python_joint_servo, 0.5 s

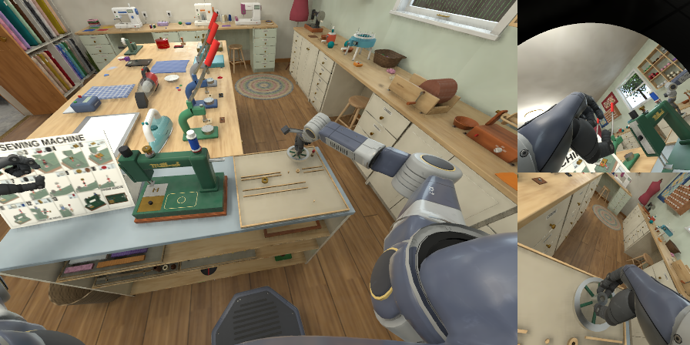R joints 45 76 -91 66 52 -55 46, 657 -315 77, 0 1 -100, 97 -26 -1, 17, tips 15 30 124, 24 62 125, 5 62 125, -10 43 56, -22 42 51. L joints 58 74 -27 7 126 -115 -93, 516 484 273, 46 -79 -41, -23 34 -91, 12, tips 17 -28 106, 17 -66 108, 6 -43 74, -10 -40 66, -21 -39 59. Torso joints 646. Base. Head -11 50. Camera 111 -15 623, 63 -13 -77, -20 -98 0
right.servo_j([0.790, 1.331, -1.589, 1.156, 0.912, -0.964, 0.807])
right.gripper.move(0.017)
right.move_thumb(0.015, 0.030, 0.124)
right.move_index(0.024, 0.062, 0.125)
right.move_middle(0.005, 0.062, 0.125)
right.move_ring(-0.010, 0.043, 0.056)
right.move_little(-0.022, 0.042, 0.051)
left.servo_j([1.010, 1.292, -0.474, 0.128, 2.206, -2.002, -1.631])
left.gripper.move(0.012)
left.move_thumb(0.017, -0.028, 0.106)
left.move_index(0.017, -0.066, 0.108)
left.move_middle(0.006, -0.043, 0.074)
left.move_ring(-0.010, -0.040, 0.066)
left.move_little(-0.021, -0.039, 0.059)
torso.move(0.646)
base.move(0.000, 0.000, 0.000)
head.move(-0.200, 0.869)

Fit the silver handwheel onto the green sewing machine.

right.servo_j([0.792, 1.345, -1.569, 1.176, 0.929, -1.000, 0.825])
right.gripper.move(0.002)
right.move_thumb(0.017, 0.053, 0.116)
right.move_index(0.022, 0.050, 0.122)
right.move_middle(0.005, 0.050, 0.120)
right.move_ring(-0.010, 0.043, 0.055)
right.move_little(-0.021, 0.041, 0.051)
left.move_middle(0.006, -0.044, 0.073)
